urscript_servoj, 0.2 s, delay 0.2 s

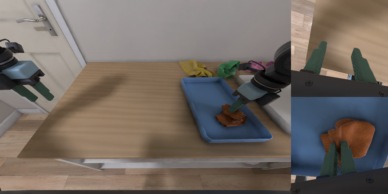R joints 131 71 -85 117 97 -96 29, 457 -346 829, -1 4 -100, 32 -95 -4, 7. L joints 152 69 -99 113 104 -100 49, 461 361 891, 0 0 -100, 8 -100 0, 45. Torso joints 246. Base. Head 0 49. Camera 240 0 1143, 66 0 -75, 0 -100 0
servoj([2.2919, 1.2321, -1.4921, 2.0482, 1.6968, -1.6761, 0.5043]) # right
rq_move(238) # right
servoj([2.6532, 1.2052, -1.7325, 1.9755, 1.8163, -1.7390, 0.8628]) # left
rq_move(151) # left
set_torso([0.246])
set_base([0.000, 0.000, 0.0000])
set_head([0.0000, 0.8486])

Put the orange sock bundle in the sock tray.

servoj([2.3150, 1.2335, -1.4798, 2.0731, 1.6915, -1.7235, 0.5263]) # right
rq_move(236) # right
set_base([0.000, 0.000, 0.0001])
set_head([-0.0011, 0.8484])
